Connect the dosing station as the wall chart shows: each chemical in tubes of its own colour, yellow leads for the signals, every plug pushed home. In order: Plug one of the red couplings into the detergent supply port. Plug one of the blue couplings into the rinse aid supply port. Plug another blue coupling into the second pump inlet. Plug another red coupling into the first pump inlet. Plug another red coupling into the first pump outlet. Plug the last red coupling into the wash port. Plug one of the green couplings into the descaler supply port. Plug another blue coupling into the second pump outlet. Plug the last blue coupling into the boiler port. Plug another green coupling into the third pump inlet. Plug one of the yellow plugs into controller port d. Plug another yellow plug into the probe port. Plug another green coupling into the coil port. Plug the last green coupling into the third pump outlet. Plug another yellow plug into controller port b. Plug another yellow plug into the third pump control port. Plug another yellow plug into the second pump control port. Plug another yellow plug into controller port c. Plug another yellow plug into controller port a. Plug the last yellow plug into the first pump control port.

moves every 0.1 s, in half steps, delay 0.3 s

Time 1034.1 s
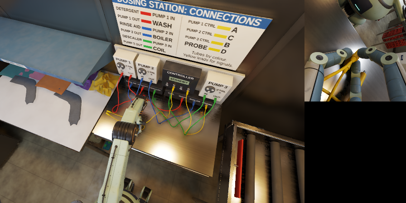C561 R460748318475549416407464507013t500485646i512506646m487509647e464669299

Rt500505498
R500502500
hold
hold
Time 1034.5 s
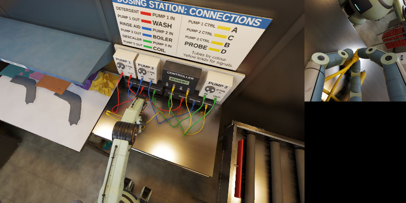C561 R460748318475548416407464507009t500488646i512506646m490507646e464670299

R500492498
R501480494502500498500
R501468492504502498500t500504498i493497497m506496497
R501456490504506498500t500503499i495497498m505497498
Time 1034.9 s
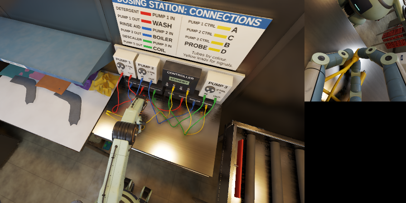C561 R460748318475548416407464507009t500488646i512506646m490507646e464670299

R505434486502512498500
R510418483502518498500m505497497
R516420481502526500500t500504498i494497497m506497497
R521426484500532502500m505497497
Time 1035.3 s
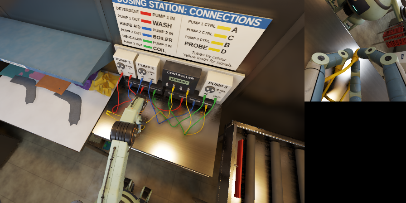C561 R460742316474551418407465508009t500487646i511506646m489506646e464662296

R523434488498536502500t500505498i493497497m506497497
R521440492498538500500t500504498i494497497m505497497
R523442494500538500500
R525444494500538500500
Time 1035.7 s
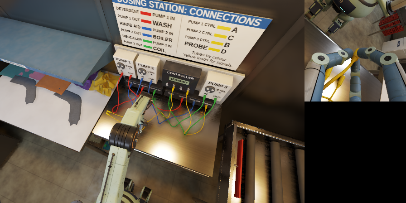C561 R463725313459552425410465525009t500487646i512506646m489506646e469648288

R529442494500538502500
R533440495500536504500
R537440495501536506500
R537444495505536506500
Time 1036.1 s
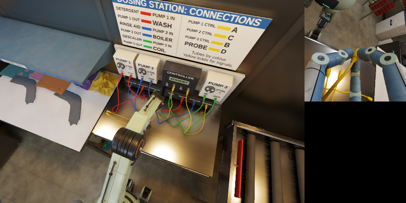C561 R467712312440552440421465550009t500487646i511506646m489506646e475638279

R541444495507536509500
R540446497507534509500
R542450500507534509500
R544452500509536509500
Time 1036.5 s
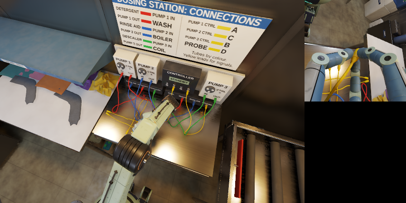C561 R474699311423551460439461569009t500487646i511506646m489506646e481631269

R548456498509536509500
R550460498507534507500
R552460500507536507500
R552464502507536507500
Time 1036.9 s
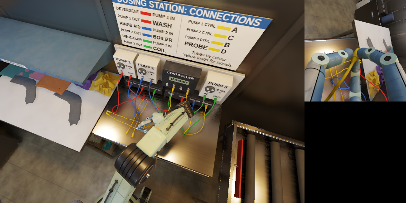C561 R484687312413547486462453580009t500487646i511506646m489506646e485626260

R552466504505536506500
R552468504506536504500
R554472505506536504500
R558474505507538507500
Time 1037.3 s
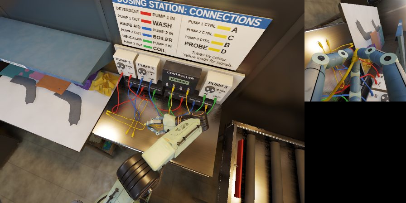C561 R495678313410543513487447584009t500487646i511506646m489506646e488623252

R560476507508538505500
R555480509506534503500
R534488505504522502500m506497497
R510496501t500505498i493497497m507496497
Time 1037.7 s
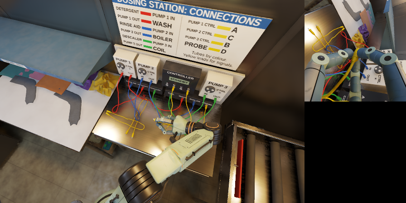C561 R507672314416538539512443581009t500487646i511506646m489506646e490621246

Rt500504499i494497498m506497498
hold
Rm506497497
Rt500503498i495498497m505497497
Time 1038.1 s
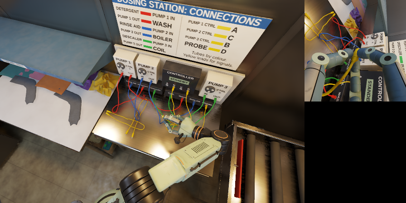C561 R515669316423535553526441577009t500488646i511506646m489506646e491620243

R516496505502508500500t500502499i496498498m504498498
R545488512504522502500
R567484516506534503500
R577488517506538501500
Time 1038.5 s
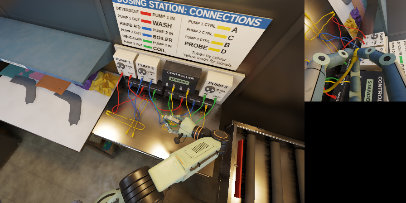C561 R515669316423535553526441577009t500487646i511506647m489506647e490620243

R577494519506538501500
R577500521506538499500
R576506523504538498500
R580512527504538498500
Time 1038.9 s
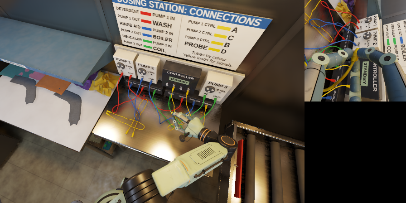C561 R528666319436532570542439567010t500487647i511506646m489506647e493621241

R582516531506540499500
R581520535504540498500
R581526537502538496500i497499499m504499498
R581530543502536496500
